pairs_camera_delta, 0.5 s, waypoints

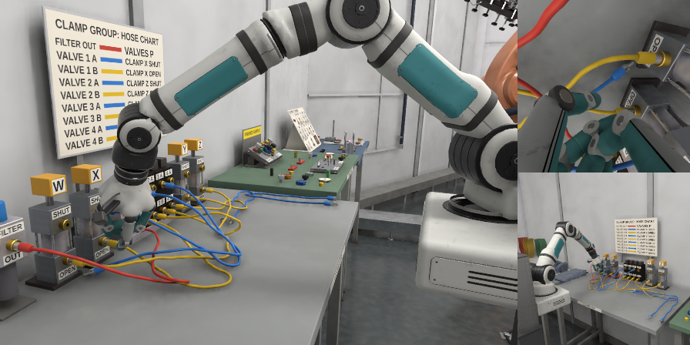R -282 132 792, -30 83 47, -40 -56 73, 26, tips 0 -19 147, -20 6 93, 16 22 147, -11 15 146, 12 4 124. Base. Camera 393, 1 -98 -22

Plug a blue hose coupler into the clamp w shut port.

position x=-15 y=+38 z=+20 rotation rx=+1.4 ry=-0.2 rz=-0.4 grip=-1 thumb thumb_x=+0 thumb_y=+1 thumb_z=-1 index index_x=+0 index_y=+0 index_z=+0 middle middle_x=+0 middle_y=+0 middle_z=+0 ring ring_x=+0 ring_y=+0 ring_z=+0 little little_x=+0 little_y=+0 little_z=+0
